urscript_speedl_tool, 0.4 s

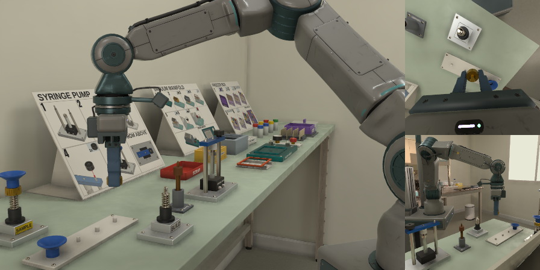R -162 194 760, 0 100 1, 14 1 -99, 27. Camera 318, 0 15 99, 100 -1 0

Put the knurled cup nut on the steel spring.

speedl(in_tool([0.183, -0.036, -0.007, 0.02, -0.01, -0.55]), a=5)
rq_move(211)
